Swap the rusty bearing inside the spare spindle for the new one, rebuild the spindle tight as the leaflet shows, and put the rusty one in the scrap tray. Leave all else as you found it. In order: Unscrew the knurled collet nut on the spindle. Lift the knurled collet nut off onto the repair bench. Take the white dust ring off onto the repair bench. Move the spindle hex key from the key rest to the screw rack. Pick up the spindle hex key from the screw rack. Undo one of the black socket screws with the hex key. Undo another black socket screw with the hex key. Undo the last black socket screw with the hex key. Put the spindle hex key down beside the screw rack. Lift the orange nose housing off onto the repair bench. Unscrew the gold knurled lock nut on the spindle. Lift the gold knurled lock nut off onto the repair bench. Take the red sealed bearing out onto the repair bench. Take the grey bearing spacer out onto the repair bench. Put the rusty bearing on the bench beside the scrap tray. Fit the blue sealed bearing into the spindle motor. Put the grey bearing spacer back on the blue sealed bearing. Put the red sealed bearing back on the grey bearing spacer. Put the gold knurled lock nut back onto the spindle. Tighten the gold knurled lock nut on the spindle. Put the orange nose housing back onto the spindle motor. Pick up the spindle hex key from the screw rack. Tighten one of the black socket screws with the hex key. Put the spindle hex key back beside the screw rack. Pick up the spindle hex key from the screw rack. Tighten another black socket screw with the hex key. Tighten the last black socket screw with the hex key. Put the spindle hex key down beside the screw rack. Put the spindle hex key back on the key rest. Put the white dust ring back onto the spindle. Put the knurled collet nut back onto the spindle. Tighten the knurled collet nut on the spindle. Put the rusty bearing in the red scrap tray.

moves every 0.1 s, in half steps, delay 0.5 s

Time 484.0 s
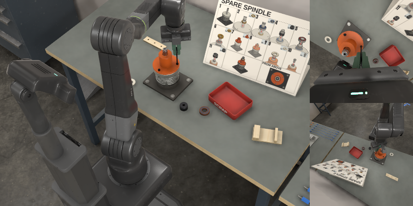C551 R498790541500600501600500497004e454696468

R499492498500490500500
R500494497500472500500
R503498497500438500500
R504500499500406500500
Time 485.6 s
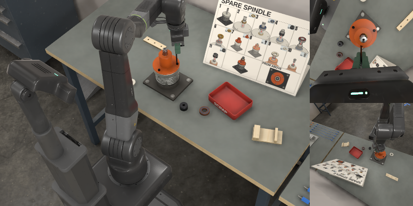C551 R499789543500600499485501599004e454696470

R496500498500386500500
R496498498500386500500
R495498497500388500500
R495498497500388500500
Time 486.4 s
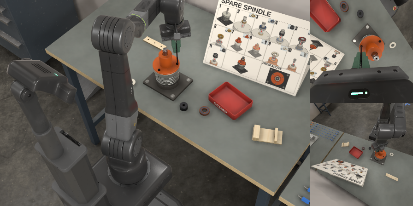C551 R498789544500600500401500484004e454696470

R500498494500388500500
R500498494500386500500
R500500494500386500500
R502500496500394500500
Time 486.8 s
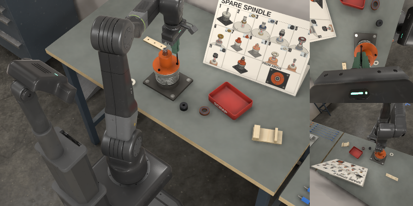C551 R497789543500600500455500411004e454696469

R502500496500434500500
R500498497500476500500
hold
hold
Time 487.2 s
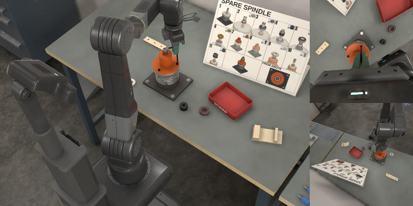C551 R497789542500600500537500407004e454696468

R500506500
R500512500
R499510498500508500500
R499506498500524500500
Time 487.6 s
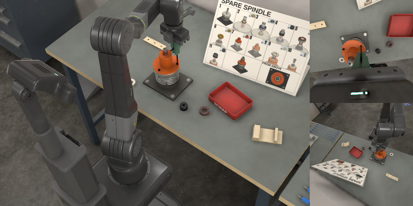C551 R497789542500600500570500429004e454696468

R498506501500560500500
R497506503500594500500
R498508504500610500500
R500508503500614500500
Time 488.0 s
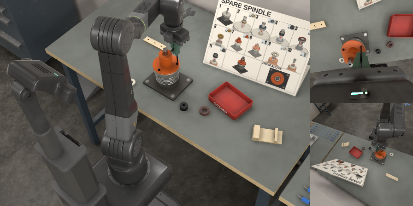C551 R497790542500600500570500428004e454696469

R500508503501616502500
R503508503500616500500
R503508503500614500500
R503508503500614500500
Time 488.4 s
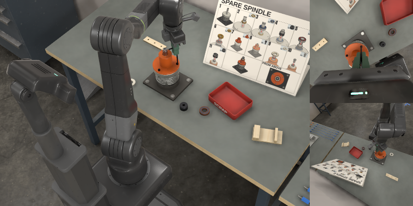C551 R497790542501600500536500407004e454696469

R504508502500616500500
R504508502500616500500
R504508499500616500500
R504508499502614499500
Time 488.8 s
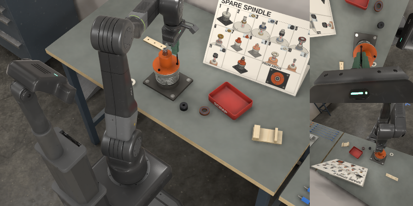C551 R497790543500600500445500416004e454696469

R506508498502614499500
R505508496500616500500
R505508496500616500500
R503508495500616500500
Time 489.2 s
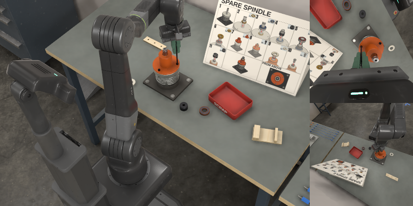C551 R498790544500600499401500485004e454696470

R503508495502614499500
R500508494500614500500
R500508494499616498500
R500508494499616498500
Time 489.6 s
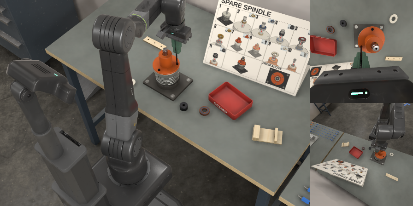C551 R499790543500600499424500564004e455696471

R498508494500614500500
R498508494500614500500
R496508495499616498500
R496508495499616498500
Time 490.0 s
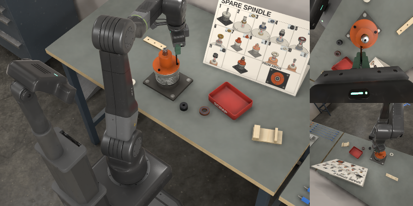C551 R499790543499600500487500599004e455696470

R496508495500614500500
R496508498500608500500
R497508500498568501500
R499508498497526500500
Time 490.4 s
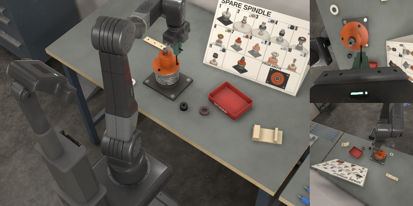C551 R499790542499600501565500576004e454696469

hold
hold
R500500497
R500494497500498500500
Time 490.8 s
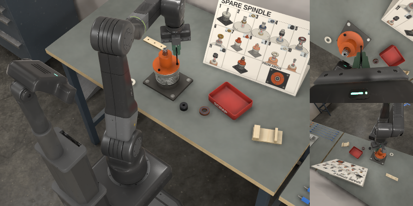C551 R498790541500600501600500497004e454696468

R500492500500490500500
R500494500500474500500
R502498499500438500500
R504500499500406500500
R504500499500390500500
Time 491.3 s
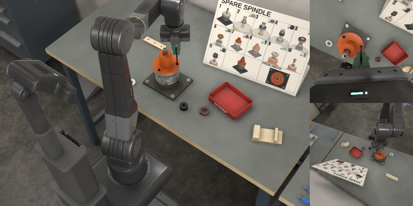C551 R498790541500600500600500492004e454696468

R503500500500388500500
R501498502500388500500
R503498503500388500500
R503500503498386501500
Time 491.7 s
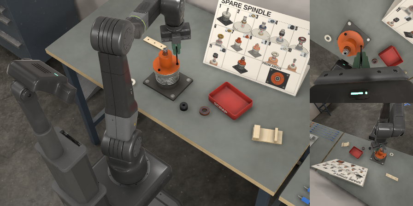C551 R498790542500600500600500507004e454696468

R500500503498386501500
R497500503500386500500
R497498503500388500500
R498498501500388500500
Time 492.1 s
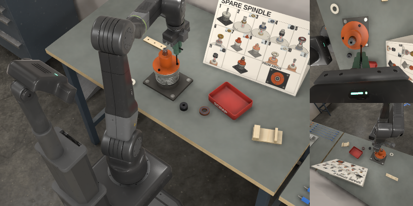C551 R499790542500600500556500583004e454696469

R498500501500386500500
R496500501500386500500
R496498501500388500500
R496498498500388500500
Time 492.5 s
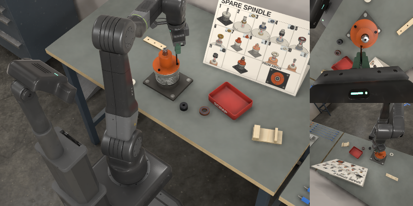C551 R499790543500600499485501599004e454696470

R496500498500386500500
R496500498500386500500
R495498497500388500500
R496498495500388500500
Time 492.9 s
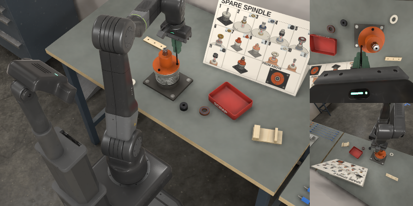C551 R498790544500600499411500545004e454696470

R498500494500386500500
R498500494500386500500
R498498494500388500500
R499498496500388500500
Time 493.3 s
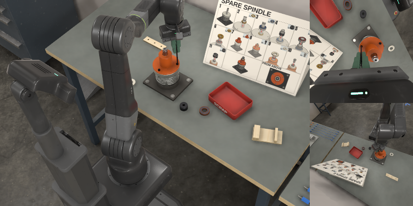C551 R498790544500600500407500464004e454696470

R500500494500386500500
R500500494500386500500
R500498494500396500500
R502498496500434500500
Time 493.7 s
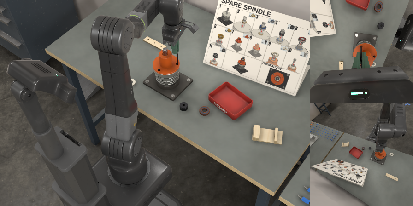C551 R497790543500600500465500406004e454696469

hold
R500500500500496500500
hold
R499500498
